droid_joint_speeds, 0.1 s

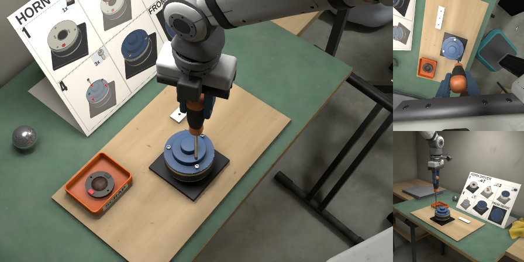R joints -33 19 110 0 51 -103, 457 261 278, 0 0 -100, -69 -72 0, 29. Torso joints 587. Camera 0 494 1014, 48 -24 -84, -45 -89 1

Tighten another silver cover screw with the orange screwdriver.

[0.02, 0.08, 0.06, 0.00, -0.13, -0.40, 1.00, -0.001]
